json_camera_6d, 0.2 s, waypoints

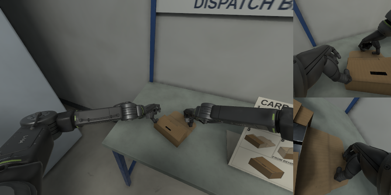R 231 136 666, 0 76 65, -12 -64 76, 22, tips 13 14 90, 14 60 91, 5 37 62, -8 34 55, -18 33 50. L 66 101 622, 57 65 50, -34 75 -57, 26, tips 17 -12 90, 13 -66 91, 5 -37 62, -8 -34 55, -17 -33 50. Base. Camera 534, 0 -76 -64
{"right": {"position": [0.231, 0.136, 0.666], "rotation": [-0.993, 0.077, -0.086, -0.116, -0.645, 0.756], "gripper": 0.022, "thumb": [0.013, 0.014, 0.090], "index": [0.014, 0.060, 0.091], "middle": [0.005, 0.037, 0.062], "ring": [-0.008, 0.034, 0.055], "little": [-0.018, 0.033, 0.050]}, "left": {"position": [0.066, 0.101, 0.622], "rotation": [0.747, -0.155, -0.647, -0.341, 0.746, -0.572], "gripper": 0.026, "thumb": [0.017, -0.012, 0.090], "index": [0.013, -0.066, 0.091], "middle": [0.005, -0.037, 0.062], "ring": [-0.008, -0.034, 0.055], "little": [-0.017, -0.033, 0.050]}, "base": [0.000, 0.000, 0.000]}

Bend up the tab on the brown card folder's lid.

{"right": {"position": [0.246, 0.129, 0.651], "rotation": [-0.997, 0.058, -0.058, -0.081, -0.605, 0.792], "gripper": 0.025, "thumb": [0.013, 0.013, 0.090], "index": [0.013, 0.064, 0.092], "middle": [0.005, 0.037, 0.062], "ring": [-0.008, 0.034, 0.055], "little": [-0.018, 0.033, 0.050]}, "left": {"position": [0.066, 0.103, 0.623], "rotation": [0.747, -0.152, -0.647, -0.340, 0.749, -0.569], "gripper": 0.027, "thumb": [0.017, -0.011, 0.089], "index": [0.013, -0.066, 0.091], "middle": [0.005, -0.036, 0.063], "ring": [-0.008, -0.034, 0.055], "little": [-0.017, -0.033, 0.050]}, "base": [0.000, 0.000, 0.000]}
